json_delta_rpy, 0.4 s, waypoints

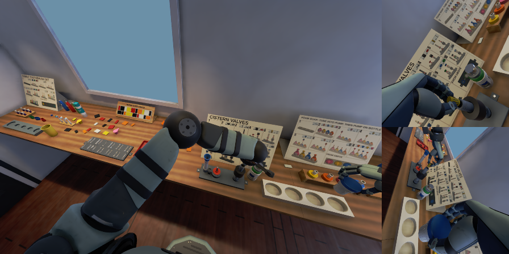R 470 -485 290, 0 0 -100, 67 74 0, 46, tips 13 11 104, 18 69 105, 4 70 105, -11 63 102. L 515 -143 207, 0 0 -100, -97 25 0, 6, tips 13 -30 104, 19 -49 105, 5 -47 106, -8 -36 47. Base. Head 16 44. Camera 134 18 754, 69 20 -70, 28 -96 0

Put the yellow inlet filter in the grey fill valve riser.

{"right": {"position": {"x": 0.0, "y": -0.2, "z": 0.0}, "grip": 0.39, "thumb": {"thumb_x": 0.6, "thumb_y": 20.9, "thumb_z": -4.0}, "index": {"index_x": -0.5, "index_y": -11.3, "index_z": -1.0}, "middle": {"middle_x": 0.3, "middle_y": -8.9, "middle_z": -1.6}, "ring": {"ring_x": -0.7, "ring_y": -0.9, "ring_z": 0.2}}, "left": {"position": {"x": 2.7, "y": 3.3, "z": -7.8}, "rotation": {"roll": 0.1, "pitch": 0.1, "yaw": 0.0}, "grip": 0.00, "thumb": {"thumb_x": 0.5, "thumb_y": -10.6, "thumb_z": -3.1}, "index": {"index_x": -0.6, "index_y": 6.9, "index_z": -2.0}, "middle": {"middle_x": -0.1, "middle_y": 4.7, "middle_z": -2.1}, "ring": {"ring_x": 0.0, "ring_y": 0.7, "ring_z": 0.6}}, "base": {"forward": 0.0, "left": -0.2, "turn_left": 0.0}}
